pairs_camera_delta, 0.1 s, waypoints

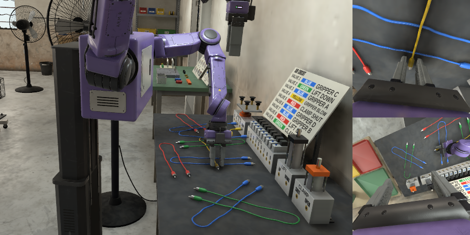R 154 -185 891, -5 95 30, 8 -30 95, 94. L 153 170 1234, -2 100 3, 99 2 11, 24. Base. Camera 541, 5 -95 -30

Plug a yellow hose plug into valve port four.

R: position x=+0 y=+0 z=+1 | L: position x=+0 y=+1 z=+0 grip=-24 | base forward=+0 left=+0 turn_left=+0.0
